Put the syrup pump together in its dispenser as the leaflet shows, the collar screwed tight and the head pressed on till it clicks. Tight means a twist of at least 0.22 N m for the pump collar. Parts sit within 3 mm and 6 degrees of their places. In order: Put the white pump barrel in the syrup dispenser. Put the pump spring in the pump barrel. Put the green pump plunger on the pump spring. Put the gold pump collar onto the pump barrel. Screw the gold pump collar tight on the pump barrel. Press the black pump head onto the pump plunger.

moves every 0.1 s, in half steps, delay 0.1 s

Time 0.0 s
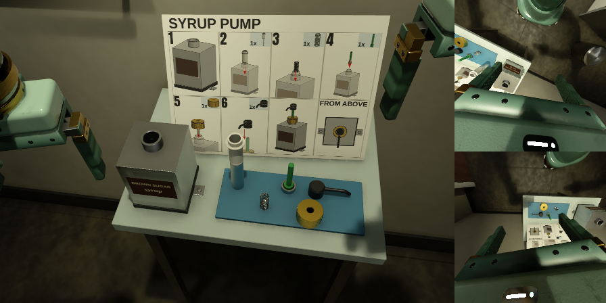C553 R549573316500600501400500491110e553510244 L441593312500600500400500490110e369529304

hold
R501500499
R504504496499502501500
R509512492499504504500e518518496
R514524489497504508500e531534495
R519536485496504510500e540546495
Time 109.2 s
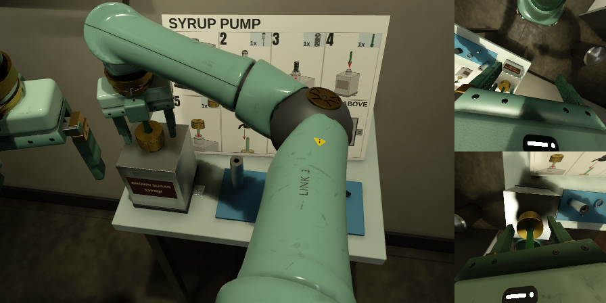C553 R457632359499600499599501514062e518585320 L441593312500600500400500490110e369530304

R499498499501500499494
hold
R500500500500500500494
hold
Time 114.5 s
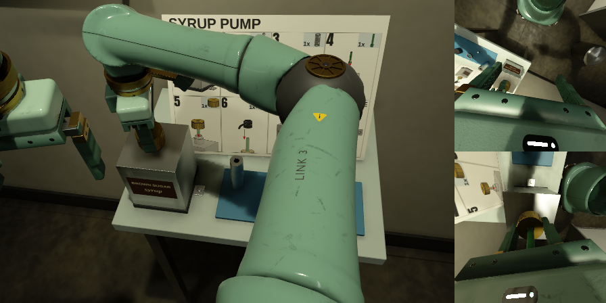C553 R456633359499600500511500401047e519575322 L441592312500600500400500490110e369530304

R500498500500508500500
R500498500500510500500
R500498500500510500500
R500498500500510500500
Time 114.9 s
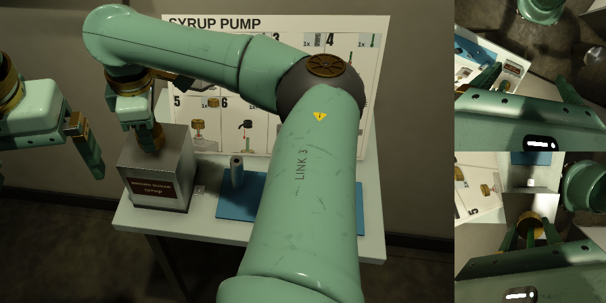C553 R457633359499600500506500400047e519574322 L441592312500600500400500490110e369530304

R499498499500510500500
hold
R499498499500506500500
hold
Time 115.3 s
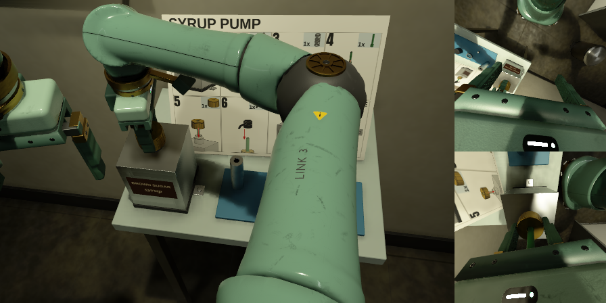C553 R457633359499600500502500400048e519574322 L441593312500600500400500490110e369530304

hold
R500498500500502500516
hold
hold
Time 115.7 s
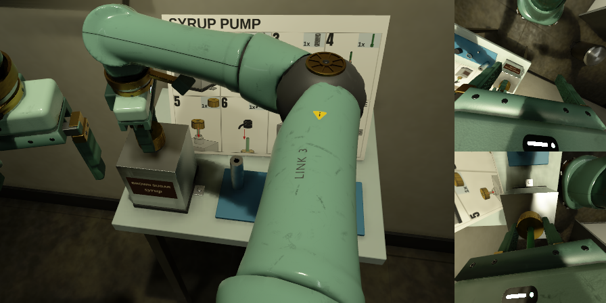C553 R457632359499600500501500400064e519574322 L441592312500600500400500490110e369529304

hold
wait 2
R500496497
R500490497
R501484499
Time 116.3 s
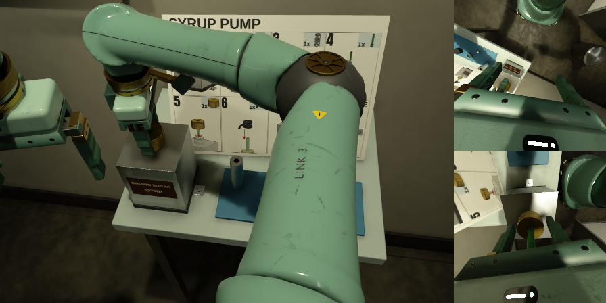C553 R457632359499600500500500400064e519573322 L441593312500600500400500490110e369530304

R500478500
R500472500
R499466499
R499458499
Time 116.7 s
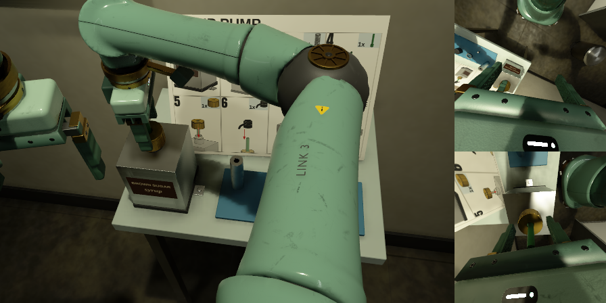C553 R457626359499600500500500400064e519570322 L441593312500600500400500490110e369530304

R501452499
R501446501
R501440501
R503434500
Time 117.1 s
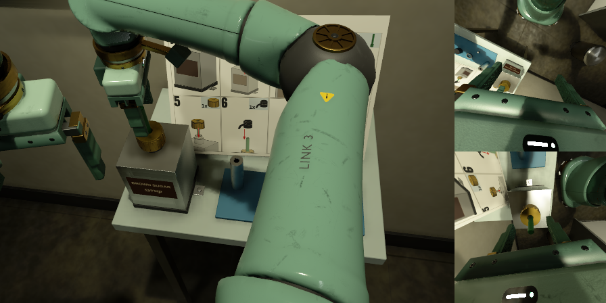C553 R457616360499600500500500400064e519563322 L441593312500600500400500490110e369530304

R509430497
R530448496500502500500
R552472494500504500500
R568500492500506500500
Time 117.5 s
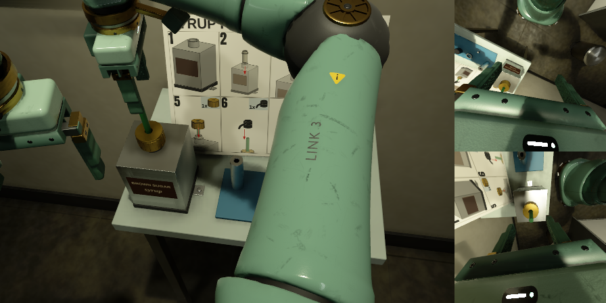C553 R461604359499600501499501400064e524556320 L440592312500600500400500490110e369530304

R571518492
R572526491499504499500
R572526491499506499500
R571524492
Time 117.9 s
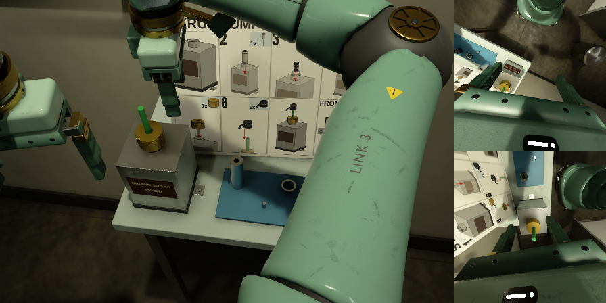C553 R476608357499600501496501400064e537560315 L441593312500600500400500490110e369530304

R571526492500504500500
R569526491500506500500
R569526491499506499500
R572526491499504499500
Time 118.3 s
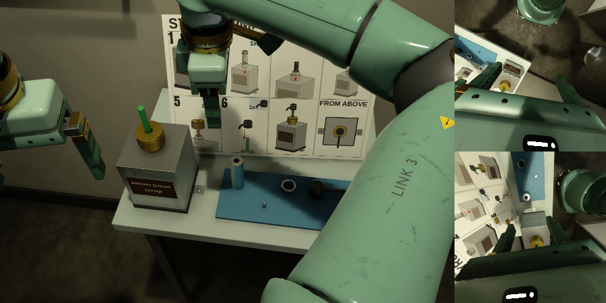C553 R491614356499600501492501400064e548564307 L441593312500600500400500490110e369530304

R574528492500504500496
R571526492500506500500
R572526494500506500500
R571526495500504500500
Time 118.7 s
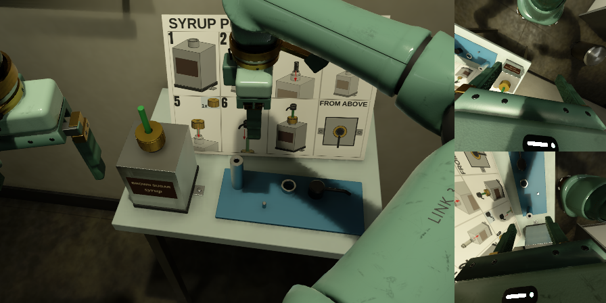C553 R507620354499600500488500401060e557567299 L441592312500600500400500490110e369530304

R568528495500504500500
R567530494501506499500
R564536494501506499500
R558546494499504499500
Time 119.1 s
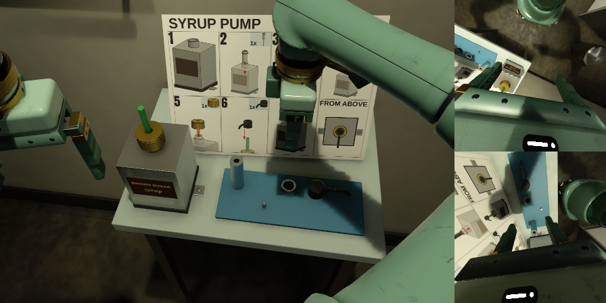C553 R522626353499600501485501401060e563570291 L441592312500600500400500490110e369530304

R550554493499504499496
R540560495
R530562496
R520564497
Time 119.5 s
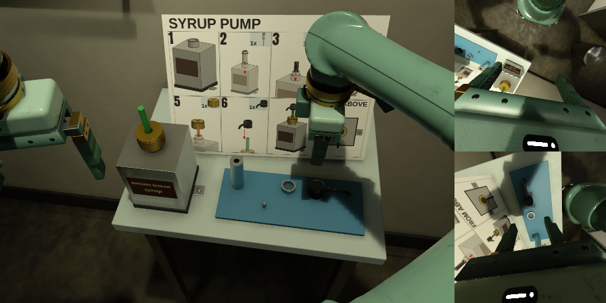C553 R532638352500600500483500402056e565574288 L441592312500600500400500490110e369530304

R510560499
R503554500
R500550500
R500544500
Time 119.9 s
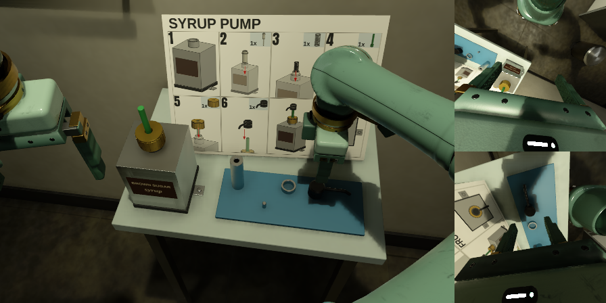C553 R534651352500600500483500402056e563579289 L441592312500600500400500490110e369530304

R500538500
R499530499
R499522499
R501514499
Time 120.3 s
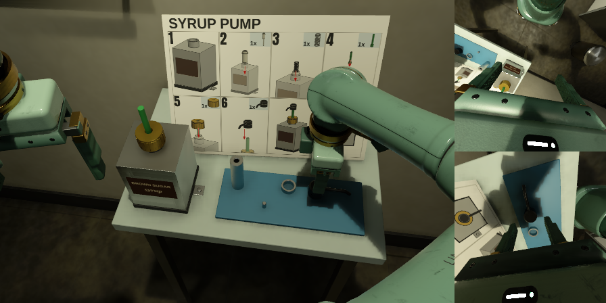C553 R534659352500600500483500402056e562581289 L441592312500600500400500490110e369530304

R501508499
R500504500
hold
hold
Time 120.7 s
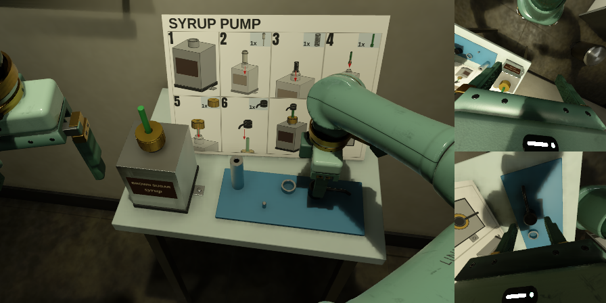C553 R534661352500600500483500402056e562582290 L441592312500600500400500490110e369530304

hold
R501500499
R501504499
R500508497
R499512499
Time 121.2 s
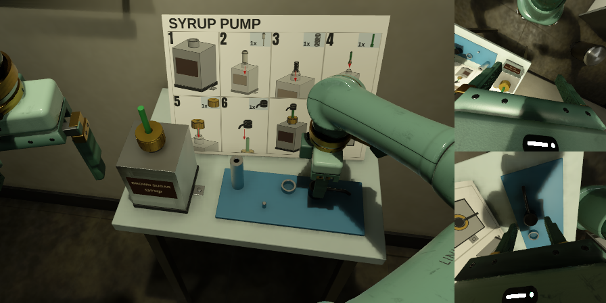C553 R534662352500600500483500402056e562582289 L441592312500600500400500490110e369530304

R499518499
R500522497
R501524499
R501522499
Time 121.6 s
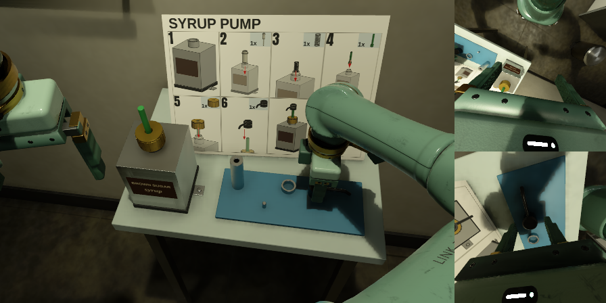C553 R534667352500600500483500402056e561584290 L441592312500600500400500490110e369530304

R501518499
R501514499501500501493
R501512499
R500506497500500500497
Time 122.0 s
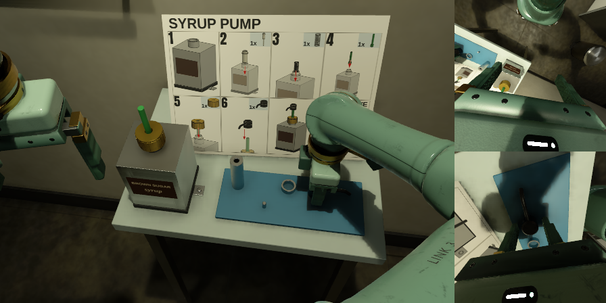C553 R535670351499600500483500402049e561586290 L441592312500600500400500490110e369530304

R499502499
hold
hold
hold
R499498501500500500494
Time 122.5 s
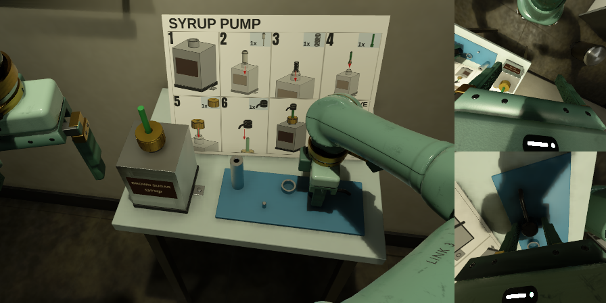C553 R534671351499600500483500402039e560586290 L441592312500600500400500490110e369530304

R499498501500500500460
R500500500500500500460
hold
hold
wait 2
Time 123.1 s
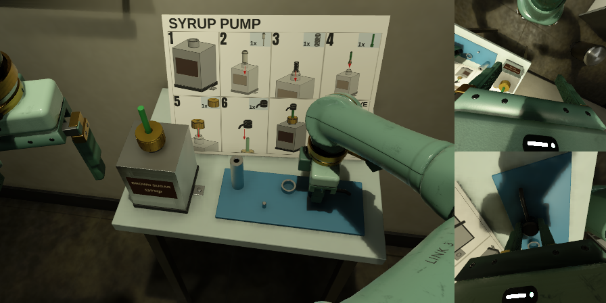C553 R534671352499600500483500402031e560586290 L441593312500600500400500490110e369530304

R500496500
R500492500
R500486500
R499482499
R499476499
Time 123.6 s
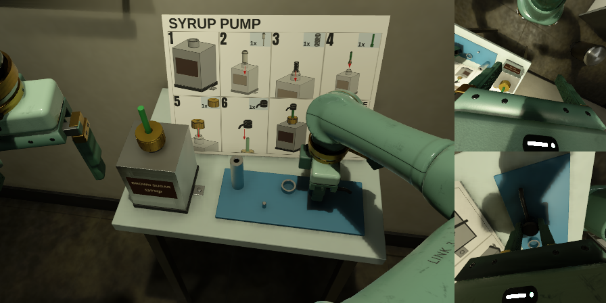C553 R534668352499600500483500402031e561585290 L441592312500600500400500490110e369530304

R500470500
R501464499
R500460497
R500456497
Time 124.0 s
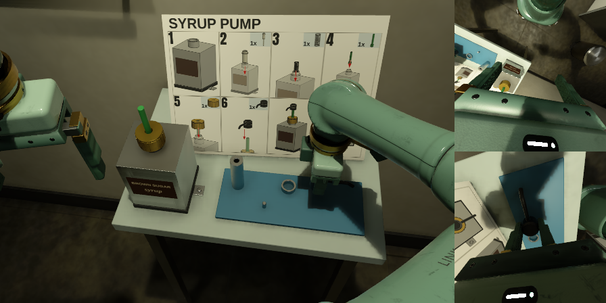C553 R534661352499600500483500402031e562582289 L441593312500600500400500490110e369530304

R499452499500502500500
R499446499500514500500e509472494
R497440500500526500500
R497434500500532500500
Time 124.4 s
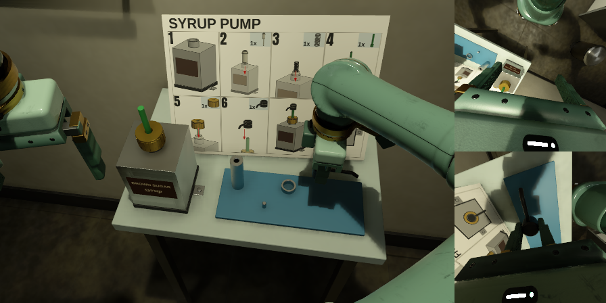C553 R534650352499600501473501404031e564577287 L441592312500600500400500490110e369529304

R496432499500536500500
R490428498499538499500
R484428498497536500500
R476430501499536501500
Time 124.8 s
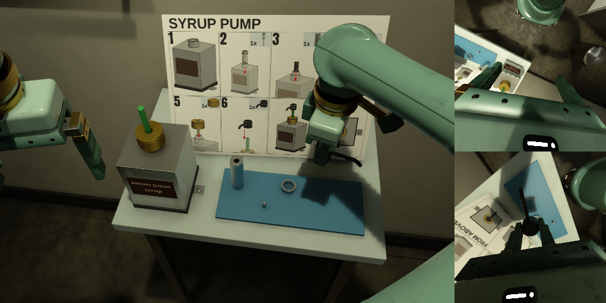C553 R532635351500600501448501415031e565572287 L441593312500600500400500490110e369529304

R470434501500536500500
R462440501499536499500
R455444502499538501500
R449450505499538501500
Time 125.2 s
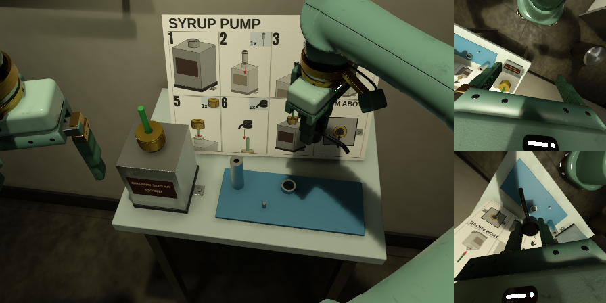C553 R525622352500600501427500432031e563568290 L441593312500600500400500490110e369529304

R445456506500536500500
R438462508500536500500
R433466509500538500500
R435470508500536500500
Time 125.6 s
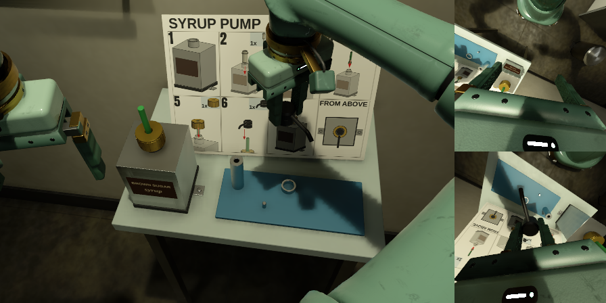C553 R512613354500600501411501455031e558563298 L441593312500600500400500490110e369529304

R435472505500536500500
R433472504500536500500
R433472504500536500500
R433474504500536503500
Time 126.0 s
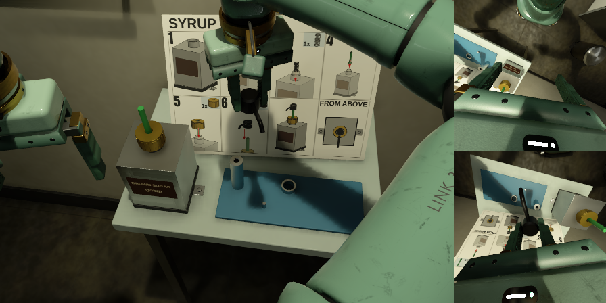C553 R498607355501600500402501480031e550557305 L441592312500600500400500490110e369529304

R433474504501538501500
R433478504500536500500
R429480505500536500500
R428486506501530501500
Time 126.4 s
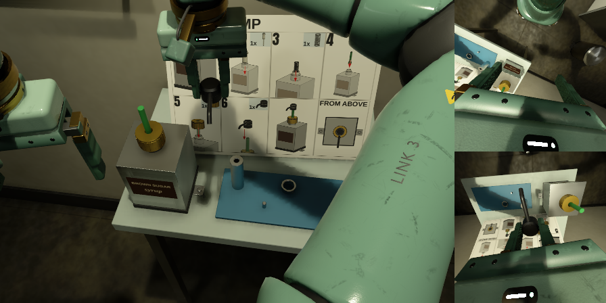C553 R483603357501600500400501508031e540551312 L441592312500600500400500490110e369529304

R428488506501520501500
R432494505500510500500
R438496505
R445498504501500501500
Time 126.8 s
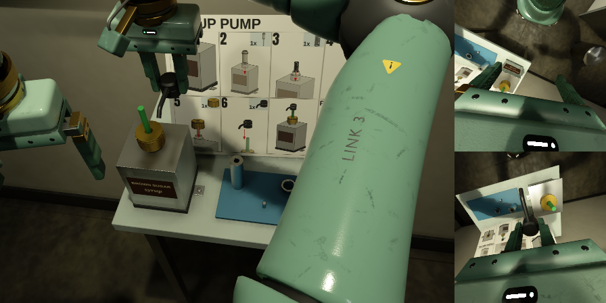C553 R468601358501600500402501518031e528548317 L441593312500600500400500490110e369529304

R452500502
R459508501
R466516502
R476522501
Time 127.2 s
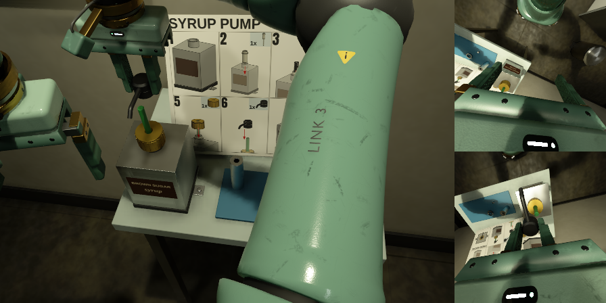C553 R459603359501600500402501518031e520549320 L441592312500600500400500490110e369529304

R486524500
R494522500
R500518500
R500512500
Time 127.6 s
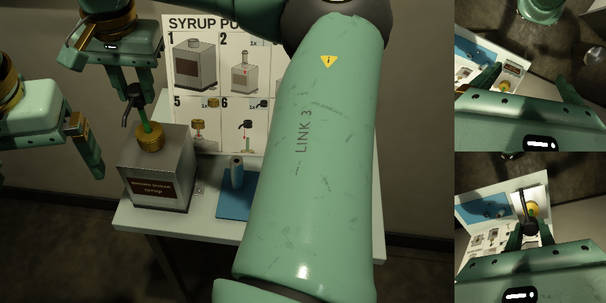C553 R458608359501600501402500518031e519551321 L441592312500600500400500490110e369529304

R500508500
hold
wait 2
R499500499
R497502497
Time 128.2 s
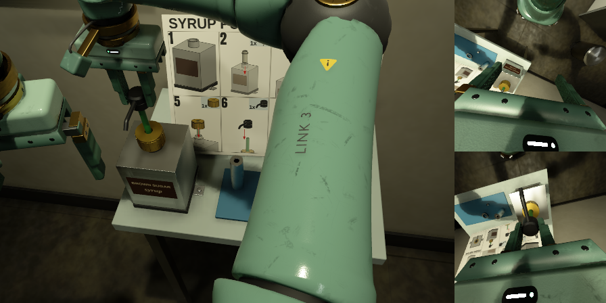C553 R457609359500600501402500518031e519552321 L441592312500600500400500490110e369529304

R497504497
R499504499
hold
hold
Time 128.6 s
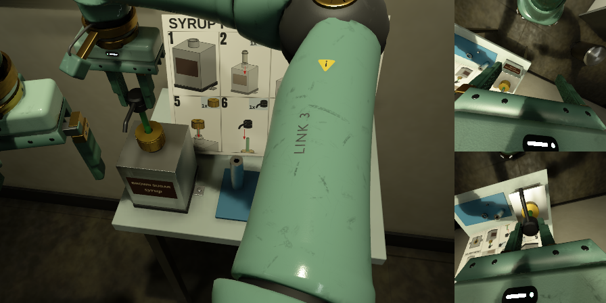C553 R457610359500600501402500518031e519553321 L441593312500600500400500490110e369529304

hold
R500502497
hold
R499504499
R499504499
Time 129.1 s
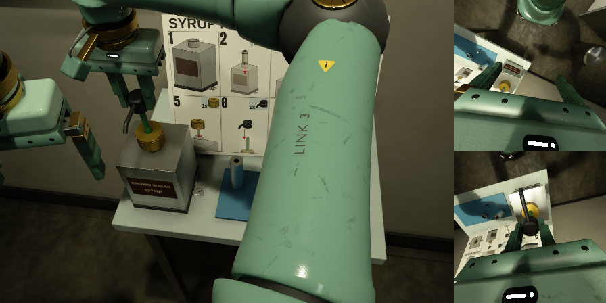C553 R457611359500600501402500518031e519553321 L441593312500600500400500490110e369529304

R499504499
R500502497
R500502497
R500504500
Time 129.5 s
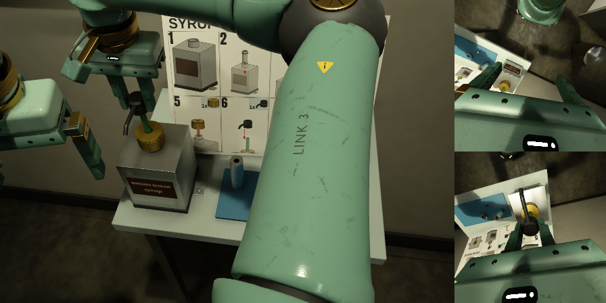C553 R457612359500600501402500518031e519554321 L441592312500600500400500490110e369529304

R500504500
R499504499
R500502497
hold
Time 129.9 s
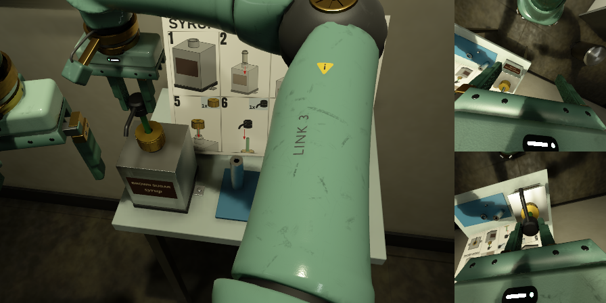C553 R457613359500600501402500518031e519554321 L441592312500600500400500490110e369529304

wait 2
R500502500
R499504501
R499506501
R500508500
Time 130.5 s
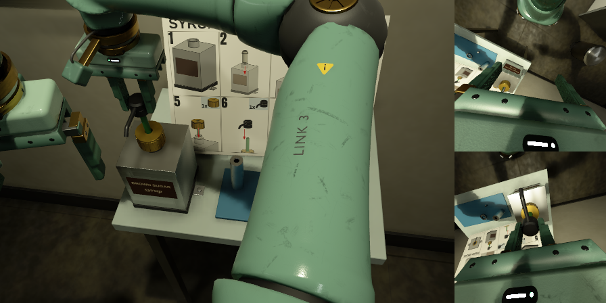C553 R457613359500600501402500518031e519554322 L441592312500600500400500490110e369529304

R501508501
R501510501
R500510500
R500512500
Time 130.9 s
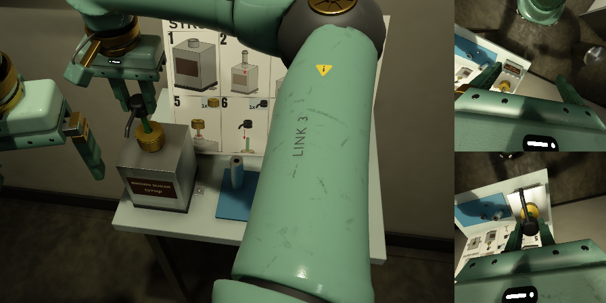C553 R457614359500600501402500518031e519555322 L441592312500600500400500490110e369529304

R500514500
hold
R500512500
hold
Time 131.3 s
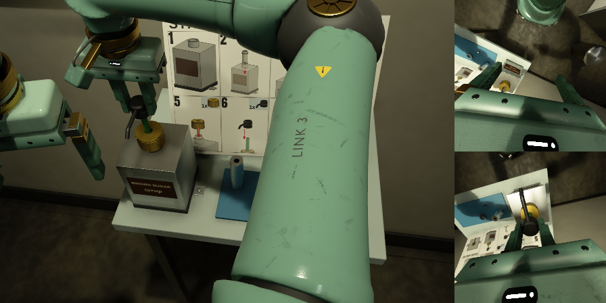C553 R457614359500600501402500518031e519555322 L441593312500600500400500490110e369529304

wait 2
R501508499
R501510499
R501512499
R503512500
R503514500
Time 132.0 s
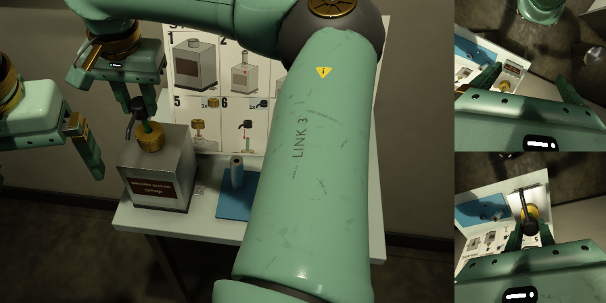C553 R457615359500600501402500518031e519555322 L441592312500600500400500490110e369529304

hold
hold
R501516499
R501518499
R501520499
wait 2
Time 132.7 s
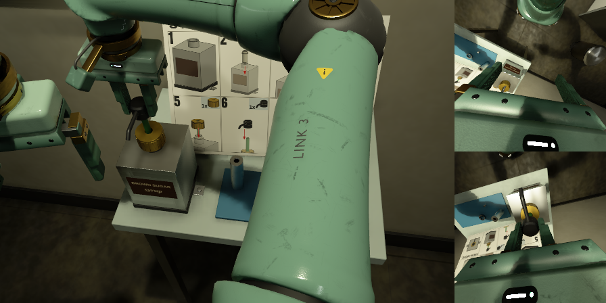C553 R457615359500600501402500518032e519556322 L441592312500600500400500490110e369529304

R503518500
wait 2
R501514499
R501512499
R501508499
R501504499
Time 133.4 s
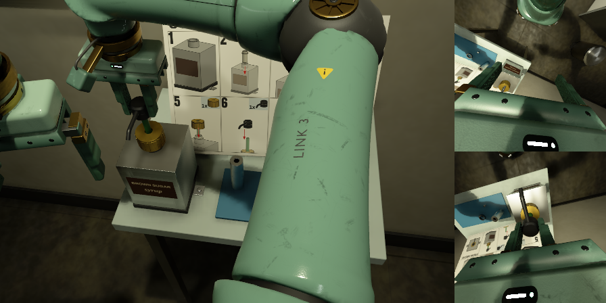C553 R457615359500600501402500518031e519556322 L441592312500600500400500490110e369529304

R501500499
R501496499
R500492500
R499490499
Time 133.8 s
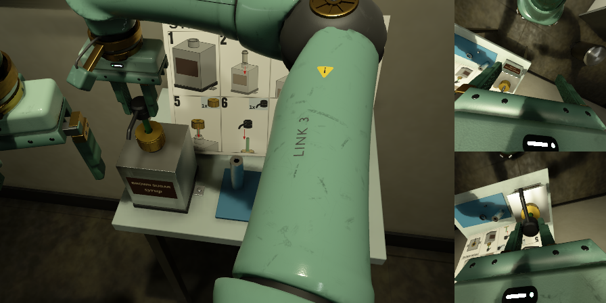C553 R457615359500600501402500518031e519555322 L441592312500600500400500490110e369529304

R499494499
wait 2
R500498500
R501496499
R501494499
R501492499
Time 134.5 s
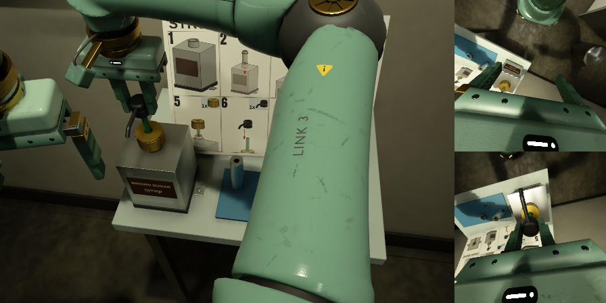C553 R457614359500600500402500518031e519555321 L441593312500600500400500490110e369529304

hold
R500490497
hold
hold
hold
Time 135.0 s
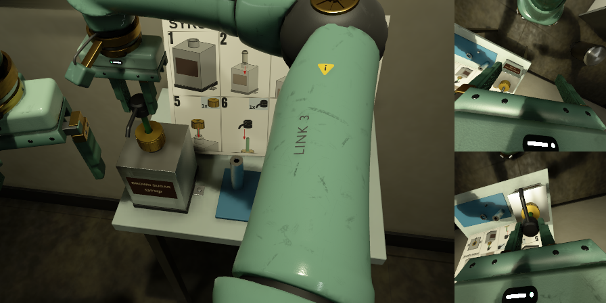C553 R457614359500600500402500518031e519554321 L441592312500600500400500490110e369529304

R500494500
R500498500
R500502497
R500504497
R499506499
